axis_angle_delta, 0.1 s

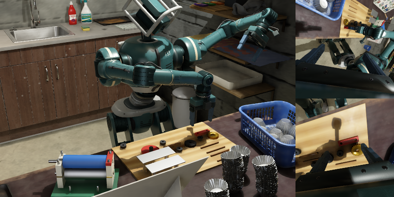R 341 126 84, 0 0 -100, -3 100 0, 89. L 264 420 346, 10 -61 -79, -2 -79 61, 110. Base. Camera 1522 -715 851, -82 39 -42, 43 90 0

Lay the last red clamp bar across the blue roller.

right position: -0.4 1.4 -0.4; rotation: -0.03 0.04 1.00 2.2
left position: 0.0 0.0 0.0; rotation: -0.96 -0.29 0.01 0.1
base: 0.0 0.0 0.0
